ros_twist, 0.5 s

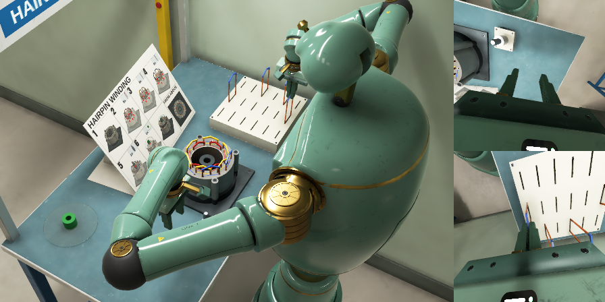R 287 -432 166, 0 0 -100, 100 1 0, 2. L 329 207 221, -1 0 -100, 0 100 0, 44. Base. Camera -148 823 1334, 31 -59 -74, -87 -49 2

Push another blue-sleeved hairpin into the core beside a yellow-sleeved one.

right_twist: {linear: {x: -0.002, y: 0.002, z: 0.214}, angular: {x: 0.00, y: -0.01, z: 0.15}}
right_gripper: {position: 0.000}
left_twist: {linear: {x: 0.000, y: 0.000, z: 0.000}, angular: {x: 0.00, y: 0.00, z: 0.00}}
left_gripper: {position: 0.044}
cmd_vel: {linear: {x: 0.000, y: 0.000}, angular: {z: 0.000}}
